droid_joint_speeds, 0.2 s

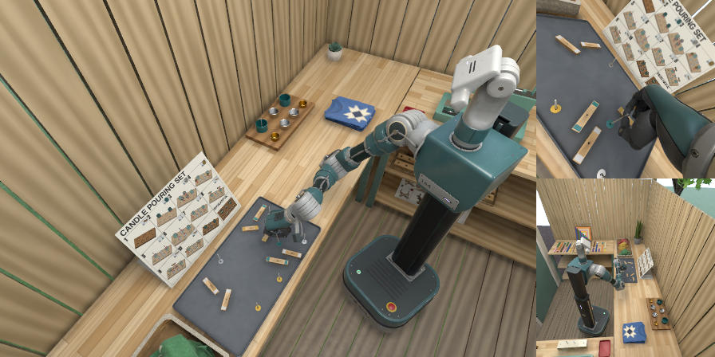R joints 18 32 -18 114 3 -103 63, 512 -262 97, 0 1 -100, 71 -70 -1, 0, tips 17 37 106, 19 52 108, 7 43 72, -10 41 64, -22 39 57. Torso joints 696. Base. Camera 809 226 1187, -31 -53 -79, -82 58 -6

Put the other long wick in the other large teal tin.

[-0.02, 0.02, 0.03, 0.00, 0.02, 0.02, -0.01, 1.00, 0.000, 0.000, 0.000, 0.000, 0.000, 0.000, 0.000, 0.000, 0.000, 0.000, 0.000, 0.000, 0.000, 0.000, 0.000, 0.000, -0.006, -0.053, 0.04]
